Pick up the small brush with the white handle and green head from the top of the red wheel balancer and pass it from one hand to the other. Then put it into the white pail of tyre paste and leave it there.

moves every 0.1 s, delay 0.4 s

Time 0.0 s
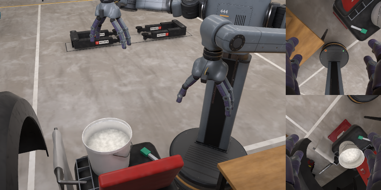C534 R457613533500600500589500454151t522413676i522587676m478587676r478413676e476592627 L550632435500600500411500546151t522588676i522412676m478412676r478588676e651584460

hold
R500502500 L500502500
R500507500e500508500 L500507500e500507500
R501514500e500516499 L500515500e500515500
R500521500e500519501 L500521500e500520500
R500525500e501518503 L500524499e501522500
R500524500e501520502 L501524500e501522500
R500522500e500522500 L501522500e500522500
R500521500e500522500 L501521500e500522500
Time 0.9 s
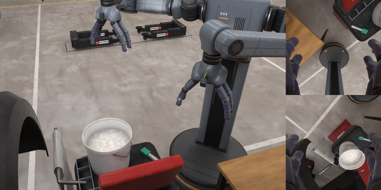C534 R457620533500600500589500454151t522413676i522587676m478587676r478413676e476598628 L550638435500600500411500546151t522588676i522412676m478412676r478588676e651589460

R500521500e500522500 L500522500e500522500
R500521500e500522500 L500521500e500522500
R500521500e500522500 L500521500e500522500
R501520500e500522499 L500520500e500521500
R501518500e500522499 L500518500e500520500
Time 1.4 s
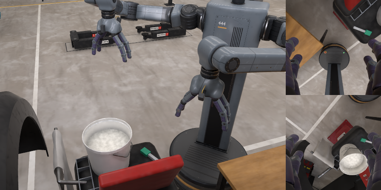C534 R457632533500600500589500454151t522413676i522587676m478587676r478413676e476609628 L550651435500600500411500546151t522588676i522412676m478412676r478588676e651602460

R500514500e499520498 L501514500e500517500
R500508500e499514498 L501508500e500511500
hold
hold
L500500501
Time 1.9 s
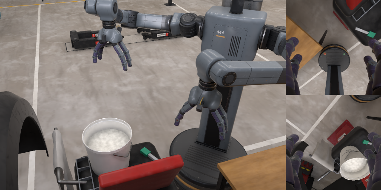C534 R457643533500600500589500454151t522413676i522587676m478587676r478413676e476621628 L550662435500600500411500546151t522588676i522412676m478412676r478588676e651613460

hold
Lt500499500i500501500m500501500r500499500
Lt500491500i500509500m500509500r500491500
L499501501500499500500t500488500i500512500m500512500r500488500
L497501502500497500500t500489500i500511500m500511500r500489500
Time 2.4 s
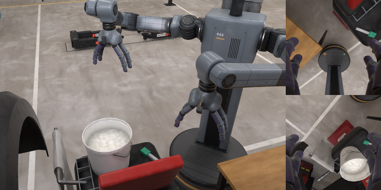C534 R457643533500600500589500454151t522413676i522587676m478587676r478413676e476622627 L550662435500600500411500546151t522588676i522412676m478412676r478588676e651614460

L495501502500496500500t500492500i500511500m500511500r500489500
L493501503500495500500t500495500i500511500m500511500r500489500
L491502505500494500500t500495500i500511500m500511500r500489500
L490503506500493500500t500494500i500511500m500511500r500489500
L489503506500491500500t500493500i500511500m500511500r500489500
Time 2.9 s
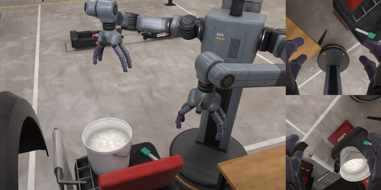C534 R457643533500600500589500454151t522413676i522587676m478587676r478413676e476622627 L549662436500600500409500542127t522573676i522427676m478427676r478573676e650614460

L487504507500490500500t500492500i500511500m500511500r500489500
L486505507500490500500t500492500i500512500m500512500r500488500
L485506508500489500500t500491500i500512500m500512500r500488500
L485507507500488500500t500491500i500512500m500512500r500488500
L485508508500487501500t500491500i500512500m500512500r500488500
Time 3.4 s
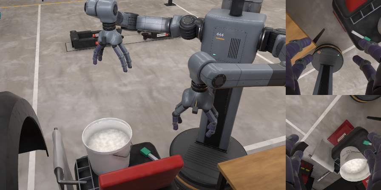C534 R457643533500600500589500454151t522413676i522587676m478587676r478413676e476622627 L543664439500600500404500528100t522563676i522444676m478444676r478556676e645614461

L485508508499487501500t500491500i500512500m500512500r500488500
L484509508499487500500t500489500i500505500m500505500r500495500
L484510508500486500500t500488500i500506500m500506500r500494500
L484512508500486500500t500488500
L485513507500486500500t500496499i500507498m500507498r500492498
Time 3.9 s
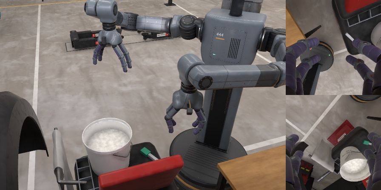C534 R457643533500600500589500454151t522413676i522587676m478587676r478413676e476622627 L534668443500600500400500505068t522549676i522462676m478462676r478538676e637616463

L486514507500486501500t500486496i500522493m500522493r500478493
L486516507500486501500t500495499i500506499m500506499r500494499
L487517507499486500500t500487497i500514496m500514496r500487496
L487517507499486500500t500504502i500487504m500487504r500513504
L488518507500487501500i500488503m500488503r500512503
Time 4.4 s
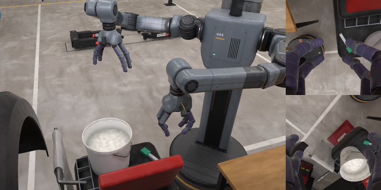C534 R457643533500600500589500454151t522413676i522587676m478587676r478413676e476622627 L525675447500600500402500478040t522533675i522474674m478474674r478525674e629618466

L489519506500488501500
L490519505500488500500
L491519505500488500500
L492521505500489500500
L493521504500490500500
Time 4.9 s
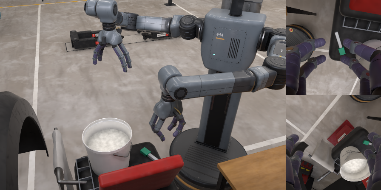C534 R457643533500600500589500454151t522413676i522587676m478587676r478413676e476622627 L518685451500600500411500454043t522532676i522470676m478470676r478530676e623622469

L494521503499492501500
L495521503499493501500
L495520502500494500500
L496519502500495500500
L497518502500496500500
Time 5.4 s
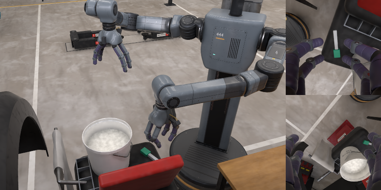C534 R457643533500600500589500454151t522413676i522587676m478587676r478413676e476622627 L514696453500600500422500437045t522532676i522468676m478468676r478532676e618627472

L497517501500497501500
L498515501
L499514501
L498511501
L499509501
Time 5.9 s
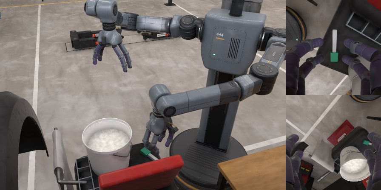C534 R457643533500600500589500454151t522413676i522587676m478587676r478413676e476622627 L511707454500600500428500430045t522532676i522468676m478468676r478532676e615632474

L500507501
L500505500
hold
hold
L500500500t500499500i500501500m500501500r500499500
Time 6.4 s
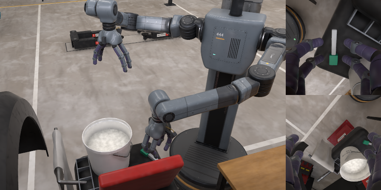C534 R457643533500600500589500454151t522413676i522587676m478587676r478413676e476622627 L511713455500600500429500430045t522532676i522468676m478468676r478532676e614635475

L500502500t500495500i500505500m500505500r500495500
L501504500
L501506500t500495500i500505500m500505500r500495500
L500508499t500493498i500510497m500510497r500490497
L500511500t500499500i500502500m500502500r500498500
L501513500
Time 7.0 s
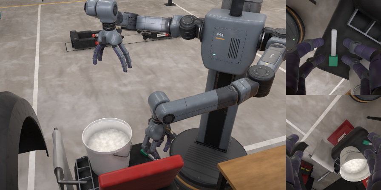C534 R457643533500600500589500454151t522413676i522587676m478587676r478413676e476622627 L511714455500600500429500430037t522528676i522472676m478472676r478528676e614635475

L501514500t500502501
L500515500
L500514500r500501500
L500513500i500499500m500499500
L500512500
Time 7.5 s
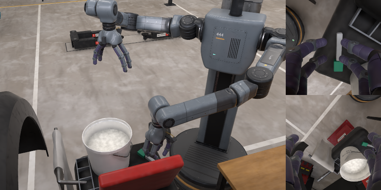C534 R457643533500600500589500454151t522413676i522587676m478587676r478413676e476622627 L511721455500600500429500430031t522525676i522475676m478475676r478524676e614638476

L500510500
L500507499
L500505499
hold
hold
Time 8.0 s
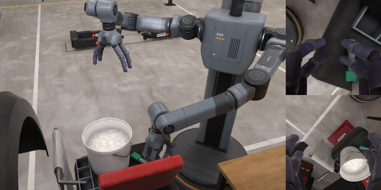C534 R457643533500600500589500454151t522413676i522587676m478587676r478413676e476622627 L511728455500600500429500430032t522525676i522474676m478474676r478525676e612641478

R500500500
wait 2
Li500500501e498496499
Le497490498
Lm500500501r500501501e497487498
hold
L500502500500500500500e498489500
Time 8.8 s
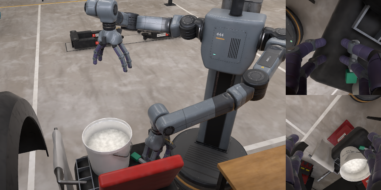C534 R457643533500600500589500454151t522413676i522587676m478587676r478413676e476622627 L511729454500600500429500430032t522525676i522474676m478474676r478525676e612641478

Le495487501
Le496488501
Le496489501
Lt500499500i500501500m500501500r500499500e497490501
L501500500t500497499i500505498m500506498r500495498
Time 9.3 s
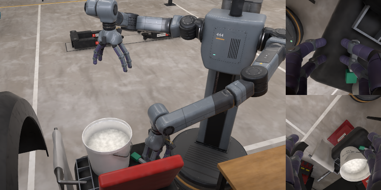C534 R457643533500600500589500454151t522413676i522587676m478587676r478413676e476623627 L511728454500600500429500430032t522525676i522475676m478475676r478526676e610634478

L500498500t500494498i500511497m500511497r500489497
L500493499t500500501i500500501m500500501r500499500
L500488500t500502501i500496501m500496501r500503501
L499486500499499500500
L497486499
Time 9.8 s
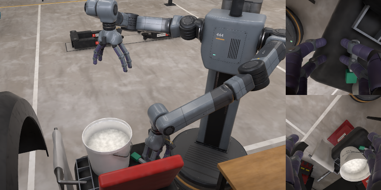C534 R457643533500600500589500454151t522413676i522587676m478587676r478413676e476623627 L511728454500600500429500430027t522524675i522477675m478478675r478523675e609630478

L495488497
L493490496501499500500
L490492495
L488494494500499500500
L487498493499498499500
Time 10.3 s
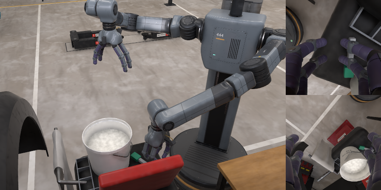C534 R457643533500600500589500454151t522413676i522587676m478587676r478413676e476623627 L510722454500600499429499429029t522524676i522476676m478476676r478523675e609627478

L487501493
L488504494
L490505495500499500500
L494505499
L497504501e497502505
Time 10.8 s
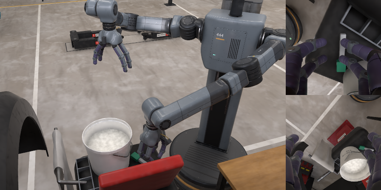C534 R457643533500600500589500454151t522413676i522587676m478587676r478413676e476623627 L504719451501600500431501428030t522524676i522476676m478476676r478523675e599631487

L499503498e503497496
L500503496499499501500e503499496
L500503495e502500497
Le501500498
L500501500
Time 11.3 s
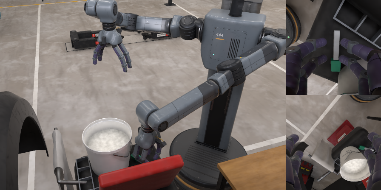C534 R457643533500600500589500454151t522413676i522587676m478587676r478413676e476623627 L500721450501600500431501427030t522524676i522476676m478476676r478523675e593637497

hold
hold
hold
hold
R500501500 L500501500
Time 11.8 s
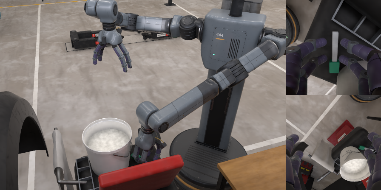C534 R457643533500600500589500454151t522413676i522587676m478587676r478413676e476623627 L500722449500600499432500427030t522524676i522476676m478476676r478523675e594637496

R500506500e500503501 L500506500e500506500
R501512500e500511501 L501513501e500512499
R500515500e500517500 L500517500e500516500
R500515500e500515500 L500514499e500514500
R500507500e500508500 L500507499e500508500
Le500503500
hold
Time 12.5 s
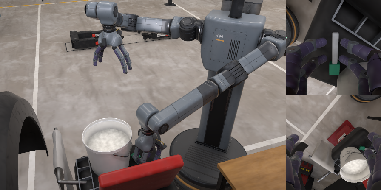C534 R457647533500600500589500454151t522413676i522587676m478587676r478413676e476627627 L500726449500600500432500426030t522524676i522476676m478476676r478523675e594642496

hold
hold
Lt500497500i500503501m500502501r500498501
Lt500495500i500504500m500504500r500496500
Li500505500m500504500
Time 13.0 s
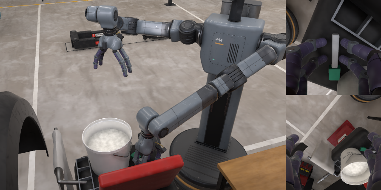C534 R457650533500600500589500454151t522413676i522587676m478587676r478413676e476629627 L500729449500600500432500427030t522524676i522476676m478476675r478523675e594644496

Lt500495500i500505500m500505500r500495500
Lt500495500i500505500m500505500r500495500
Lt500495500i500505500
Lt500495500i500505500m500505500r500495500
Lt500501500i500501500m500505500r500495500
Lt500498499i500503499m500502499r500497499
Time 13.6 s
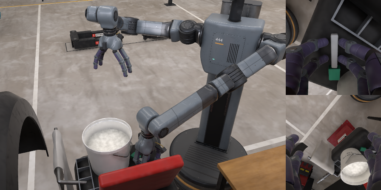C534 R457650533500600500589500454151t522413676i522587676m478587676r478413676e476629627 L500728449500600500432500427018t522518676i522481676m478481676r478519676e594644496

Lt500492496i500512495m500510495r500489495
Lt500485494i500520492m500518492r500481492
Lt500484493i500523490m500522490r500478490
hold
hold
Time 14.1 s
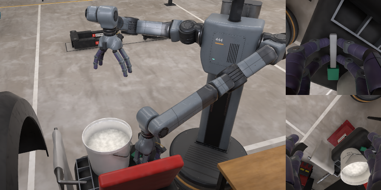C534 R457650533500600500589500454151t522413676i522587676m478587676r478413676e476629627 L500728449500600499432500426013t522516676i522483676m478484676r478516676e594644496

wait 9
R501500499t500507500i500493500m500493500r500507500 L500500500
R502500499t500512500i500488500m500488500r500512500
R504499497499500499500t500511500i500489500m500489500r500511500 L501499501
R505498496t500508499i500489499m500489499r500511499 L501497501
R506498494498500498500t500506500i500489500m500489500r500511500 L501496500
R508498493498500497500t500505500i500489500m500489500r500511500 L501496499
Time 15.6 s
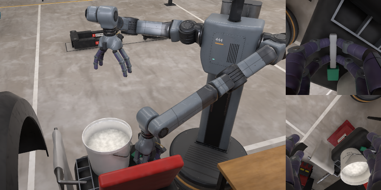C534 R457650533500600500589500454141t522420676i522580676m478580676r478420676e476629627 L500729449500600499432500427010t522514675i522484675m478485675r478515675e594644496

R509498492498501497500t500506500i500488500m500488500r500512500 L501495499
R510497491497501497500t500507500i500489500m500489500r500511500 L501494501e503494495
R511497490497500497500t500508500i500489500m500489500r500512500 L502494502e504494493
R512498489497500497500t500509500i500488500m500488500r500512500 L503494501
R513498488496501496500t500509500i500488500m500488500r500512500 L503494501
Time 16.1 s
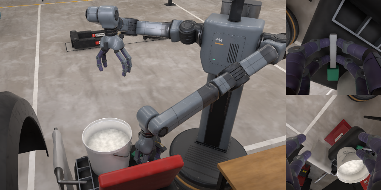C534 R461649530504600497588495454112t522431676i522563676m478563676r478437676e475630625 L500727449500600499432500427010t522514675i522484675m478485675r478515675e595640493

R513497488496501496500t500509500i500488500m500488500r500512500 L502495502
R514497488496500495500t500509500i500488500m500488500r500512500 L503495502
R515497487496500495500t500509500i500488500m500488500r500512500 L504495503
R515498486496501495500t500512500i500489500m500489500r500511500 L505495503e509493490
R515498486496501495500t500512500i500495500m500495500r500505500 L507496504500501500500
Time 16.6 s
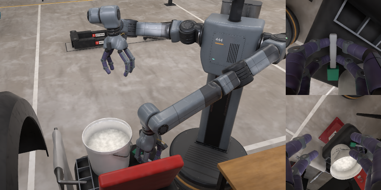C534 R467648523511599490587486453081t522445676i522545676m478545676r478455676e475631623 L501724450500600499432500427010t522514675i522484675m478485675r478515675e597635489

R516499486495500495500t500512500i500496500m500496500r500504500 L508496504500503501500
R516499486495501495500t500501500 L508495505500504503500
R516499487495501494500t500507498i500486496m500486496r500514496 L509496506500505504500e522487481
R515499486495501494500t500504500i500499500m500499500r500501500 L510495507500506504500e525490481
R515499486495501495500r500497500 L511494508500508505500
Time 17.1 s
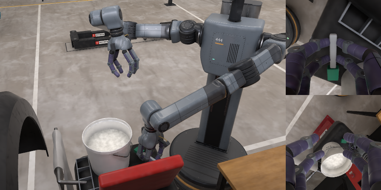C534 R475647516519597483585476454052t522461676i522532676m478532676r478468676e474633620 L504722451500600499431499427010t522514675i522484675m478485675r478515675e601631485

R515500486495500495500t500501500i500502501m500502501r500498501 L511492508499509506500
R514501487495500494500t500502500i500503500m500503500r500497500 L511491509499510506500
R514501487495501494500i500502500m500502500 L511490508500511507500
R513501488495501494500 L511488508500511507500
R513502488495501494500 L511486507499512508500
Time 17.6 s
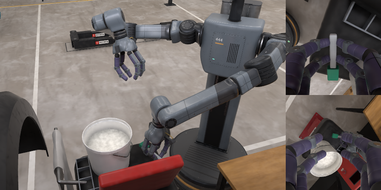C534 R484646507529592474581462456041t522468676i522529676m478529676r478471675e474635618 L509719455490599498422491438010t522514675i522484675m478485675r478515675e616621473

R513502489495501495500 L511485508499513508500
R512503490495501495500 L510483507499513509500
R511503491495500495500 L508481507499514509500
R511504491495500495500 L507480506499514509500
R510504491496501495500 L505478504499514509500
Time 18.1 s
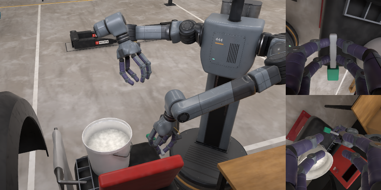C534 R492647500538586465576450458041t522470676i522530676m478530676r478470675e474636618 L514712460475597499413477457010t522514675i522484675m478485675r478515675e632615466

R509504491496501495500 L504476503499514509500
R509503492496501496500 L502475502499514510500
R509504493496501496500 L501475502499514510500
R508504493496500496500 L500475501499514509500
R506505494497500497500 L498475501499514509500
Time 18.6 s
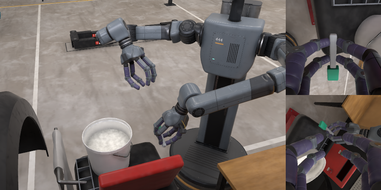C534 R498649495545579458570440462041t522470676i522530676m478530676r478470675e475637620 L517700463459591505410460482010t522514675i522484675m478485675r478515675e647614462

R505505494497501497500 L496475499499513509500e512508498
R505505495497501497500 L495476499500513508500e508506499
R505504496498500497500 L494476499499512508500e505508499
R505503496498500498500 L494479498499511508500
R505504496 L494481497499510507500
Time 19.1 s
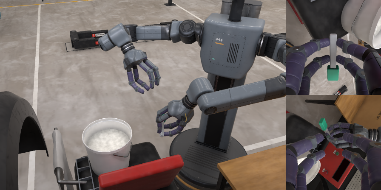C534 R502651491549574453566434465041t522470676i522530676m478530676r478470675e475638622 L516687464447584514416446504010t522514675i522484675m478485675r478515675e656618460

R504504496499500499500 L494482497499510507500
R503503497 L494484498500509506500
R502503498 L495487499500507505500
R502502499 L495490499499506504500
R502502499 L496492499499505504500
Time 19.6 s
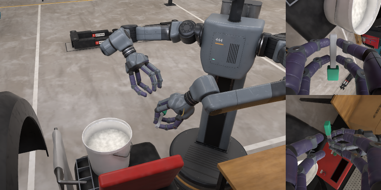C534 R505653488552570450563430467041t522470676i522530676m478530676r478470675e475639622 L513674463440575526429434524010t522514675i522484675m478485675r478515675e658623459

R502501499 L497494499500503503500
L498496499500502502500
hold
hold
hold
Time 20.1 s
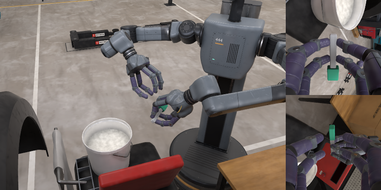C534 R506655487552569450563430468041t522470676i522530676m478530676r478470675e475639622 L510669462437571532437430532010t522514675i522484675m478485675r478515675e656626459

R501501500i500499500m500499500
R502502499t500508498i500488497m500488497r500511497
R503504498t500503500i500497500m500497500r500502500
R504506497t500507498i500490497m500490497r500510498
R505508496t500517494i500477491m500477491r500523492
R507508496499501500500t500502500i500497500m500497500r500503500
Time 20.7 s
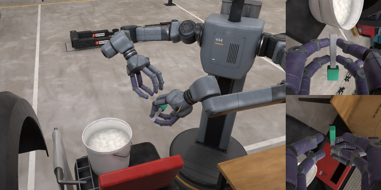C534 R506655487552569450563430468037t522471675i522528675m478528675r478472675e475640622 L510668462437571532437429533010t522514675i522484675m478485675r478515675e656626459

R508509495t500493503i500510504m500510504r500491504
R508510495
R508510494
R508510494 L500500500
R507510494
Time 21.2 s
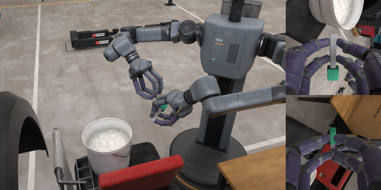C534 R509659485552569449563429468019t522479674i522517673m478517673r478482673e475641621 L510668462437571532437429533010t522514675i522484675m478485675r478515675e656626459

R507509495
R507508495499501500500
R506507495
R505506495
R504505496
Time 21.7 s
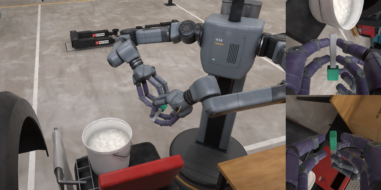C534 R513664482552569449563429468033t522473676i522526676m478526676r478474676e475644619 L510668462437571532437429533010t522514675i522484675m478485675r478515675e656626459

R503504497
R502502498
hold
hold
hold
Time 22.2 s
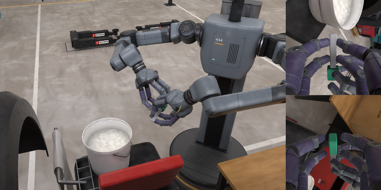C534 R515668479551569448563429468033t522473676i522526676m478526676r478474676e475646617 L510668462437571532437429533010t522514675i522484675m478485675r478515675e656626459

Rt500505500i500495500m500495500r500506500
hold
Rt500505500i500495500m500495500r500506500
Rt500505500i500495500m500495500r500506500
Rt500505500i500495500m500495500r500506500
Rt500505500i500495500m500495500r500506500
Rt500505500i500495500m500495500r500501499
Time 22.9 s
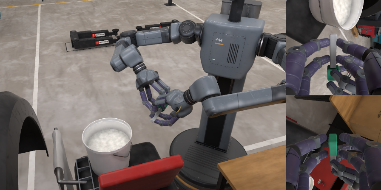C534 R516668479551569448563429468024t522478676i522522676m478522676r478479676e475646616 L510668462437571532437429533010t522514675i522484675m478485675r478515675e656626459

R501500500t500501500i500499500m500499500r500503499
Rt500507497i500489496m500490496r500513495
Rt500514493i500480491m500480491r500523490
Rt500519491i500473487m500473487r500529486
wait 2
Rm500475488
hold
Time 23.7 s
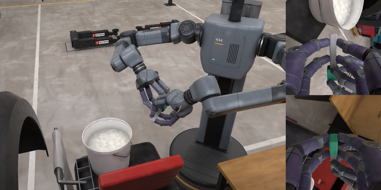C534 R516668479551569448562429467012t522485675i522516675m478515675r478485676e475646616 L510668462437571532437429533010t522514675i522484675m478485675r478514675e656626459

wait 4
R501499501
hold
hold
Lt500489495i500517493m500516493r500484493
Lt500496499i500506498m500506498r500495498
Lt500501500i500499500m500499500r500501500
Lt500502500i500498500m500498500r500502500
Lt500503500i500497500m500497500r500503500
Lt500504500i500496500m500496500r500504500
Lt500513500i500488500m500488500r500512500
Rt500512495i500481492m500482492r500519492 Li500490500
hold
hold
hold
